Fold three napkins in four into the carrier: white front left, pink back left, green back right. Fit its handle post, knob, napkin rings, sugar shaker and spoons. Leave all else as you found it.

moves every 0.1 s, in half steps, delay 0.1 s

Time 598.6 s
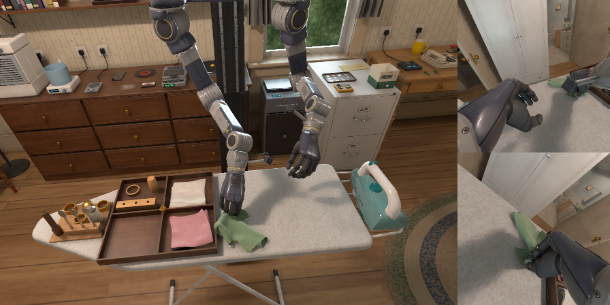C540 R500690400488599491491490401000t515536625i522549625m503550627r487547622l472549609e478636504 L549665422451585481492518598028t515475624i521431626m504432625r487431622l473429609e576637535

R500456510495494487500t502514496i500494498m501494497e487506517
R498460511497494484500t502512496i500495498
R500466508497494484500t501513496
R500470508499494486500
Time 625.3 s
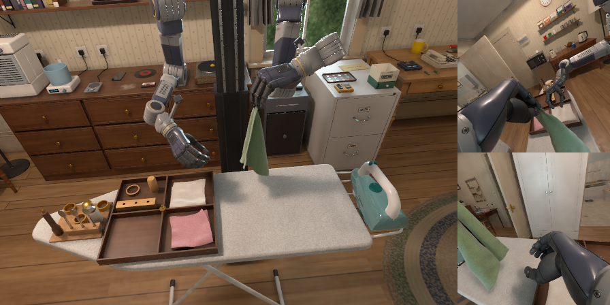C540 R477651430577564497507486401028t515525624i521568625m504568625r488569622l472571609e441621534 L519603434455589503586543529000t513458624i522452625m504451626r487453622l472451609e547619489

Re531504492
Re529504492
Re527504491
Re525502491
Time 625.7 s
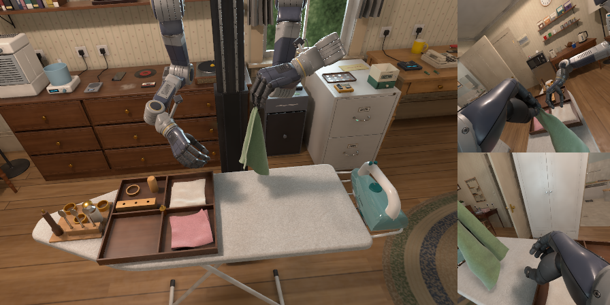C540 R477651430577564497507486401028t515525624i521568625m504568625r488569622l472571609e448622533 L519603433455589503586543529000t513458624i522452625m504451626r487453622l472451609e547619489

Re523502491
Re523502491
Re522502489
Re520500490
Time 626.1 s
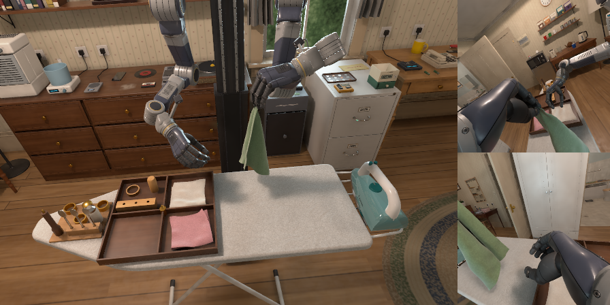C540 R477651430577564497507486401028t515525624i521568625m504568625r488569622l472571609e454622531 L519603433455589503586543529000t513458624i522452625m504451626r487453622l472451609e547619489

Re520500490
Re520500490
Re520500490
Re522500489
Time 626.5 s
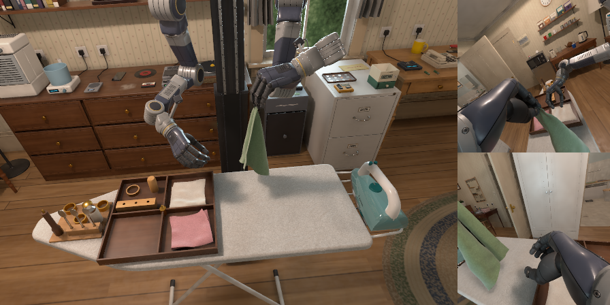C540 R477651430577564497507486401028t515525624i521568625m504568625r488569622l472571609e458622530 L519603433455589503586543529000t513458624i522452625m504451626r487453622l472451609e547619489

Re522500487
Re520500488
Re522498487
R500498502502498498500
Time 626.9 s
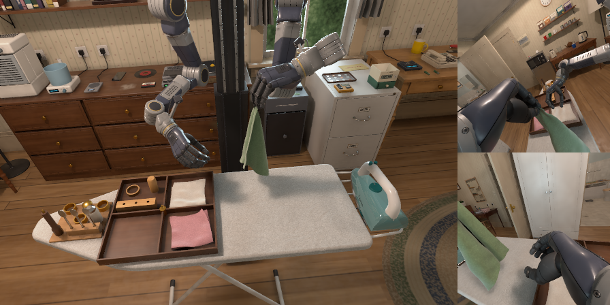C540 R477651430577564497507486401028t515525624i521568625m504568625r488569622l472571609e463622528 L519603433455589503586543529000t513458624i522452625m504451626r487453622l472451609e547619489

R498500498502496498500e497504484 L497500505500502500500e509502502
R495500495504492497500 L493500505498504500500e513502502
R490500492505488495500 L489500504498504500500e511502502
R490500490505486493500 L487500505498504500500e509502502
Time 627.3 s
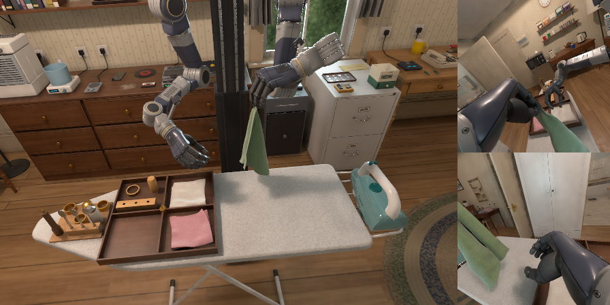C540 R476651429578563500510487401028t515525624i521568625m504568625r488569622l472571609e463623524 L519603434455589503586543527000t513458624i522452625m504451626r487453622l472451609e548619490

R490500490505486493500 L487498507498506500500e506502501
R490500490507484493500 L487498509498506498500e506500501
R490500490507484493500 L489500506498506498500e506500501
R490500490505486495500 L489500506496506501500e504500501
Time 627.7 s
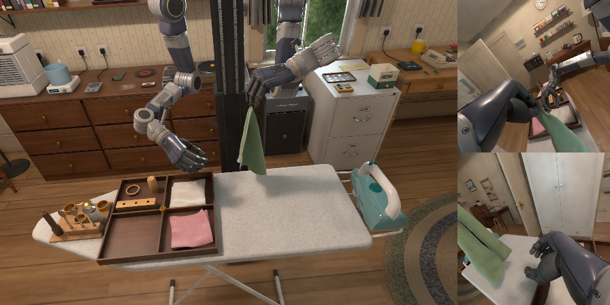C540 R474652427581558512521491403028t515525624i521568625m504568625r488569622l472571609e454625517 L516603435455589504587543523000t513458624i522452625m504451626r487453622l472451609e550620490

R492500489505486495500 L487500507496506501500e502502500
R492500489507484493500 L487500509498504500500
R492500489507484493500 L489500508498504500500
R490500490505486495500 L489498506498506500500
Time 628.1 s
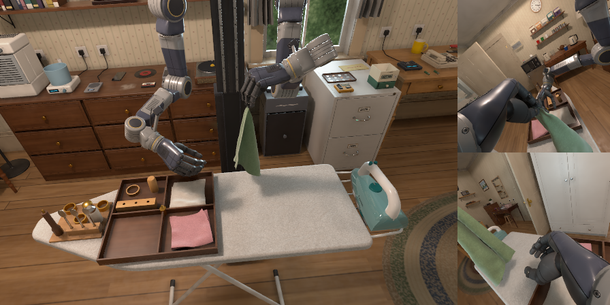C540 R472652424581553525532495406028t515525624i521568625m504568625r488569622l472571609e445625509 L513603436456590503588543519000t513458624i522452625m504451626r487453622l472451609e550620490

R490500490505486495500 L487500507498506500500
R492500491507484493500 L487500507498506498500
R492500489507484493500 L489500506498506498500
R492500489505486495500 L489498506498506500500
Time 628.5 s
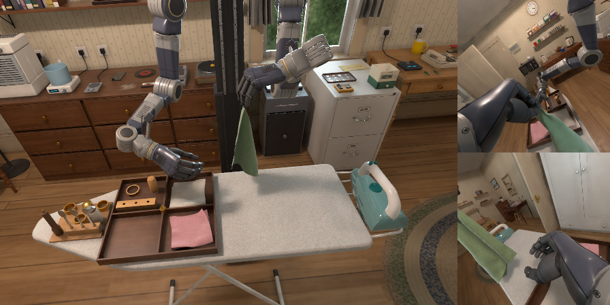C540 R470652422580547537543497410028t515525624i521568625m504568625r488569622l472571609e437624500 L510603436456590504589543514000t513458624i522452625m504451626r487453622l472451609e550620490

R492500489505486495500 L489498508498506500500
R492500491507486493500 L489498508496506501500
R492500491507484493500 L489500506496506501500
R492500489505484495500 L489500506498504498500
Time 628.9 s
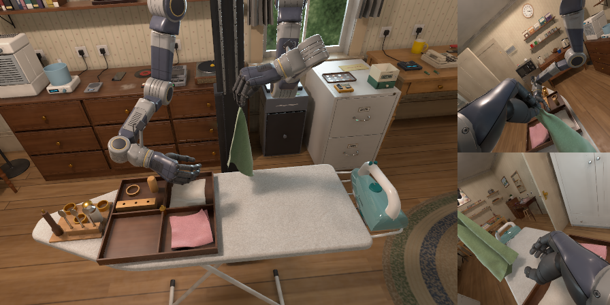C540 R468652420577541548553499415028t515525624i521568625m504568625r488569622l472571609e430620490 L507603437456590505590543509000t513458624i522452625m504451626r487453622l472451609e549620490

R492500489505486495500 L489498506498504498500
R494500491505488495500 L489498508498506500500
R496498493503490495500 L493500507
R497498496504492497500 L497500505498502500500
